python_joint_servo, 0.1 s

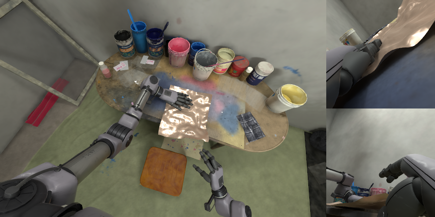R joints -28 20 107 143 -49 -98, 325 -111 528, 45 85 -29, 50 3 87, 96, tips 15 -12 123, 26 106 124, 5 107 125, -11 40 66, -27 37 60. L joints 33 3 60 64 -85 -84, 577 107 454, 7 -41 -91, -13 90 -42, 29, tips 56 -104 74, 30 -144 97, 5 -153 102, -20 -145 98, -45 -123 84. Torso joints 106. Base. Camera 215 26 1197, 38 18 -91, 42 -91 0
right.servo_j([-0.488, 0.357, 1.867, 2.502, -0.863, -1.708])
right.gripper.move(0.096)
right.move_thumb(0.015, -0.012, 0.123)
right.move_index(0.026, 0.106, 0.124)
right.move_middle(0.005, 0.107, 0.125)
right.move_ring(-0.011, 0.040, 0.066)
right.move_little(-0.027, 0.037, 0.060)
left.servo_j([0.577, 0.056, 1.045, 1.114, -1.488, -1.474])
left.gripper.move(0.029)
left.move_thumb(0.056, -0.104, 0.074)
left.move_index(0.030, -0.144, 0.097)
left.move_middle(0.005, -0.153, 0.102)
left.move_ring(-0.020, -0.145, 0.098)
left.move_little(-0.045, -0.123, 0.084)
torso.move(0.106)
base.move(0.000, 0.000, 0.000)

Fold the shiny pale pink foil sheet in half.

right.servo_j([-0.490, 0.351, 1.869, 2.496, -0.864, -1.707])
right.move_index(0.026, 0.106, 0.125)
right.move_middle(0.005, 0.107, 0.126)
left.servo_j([0.608, 0.026, 0.994, 1.081, -1.483, -1.490])
left.gripper.move(0.028)
left.move_index(0.030, -0.143, 0.097)
left.move_middle(0.005, -0.151, 0.105)
left.move_little(-0.044, -0.124, 0.084)
base.move(-0.003, 0.003, 0.011)
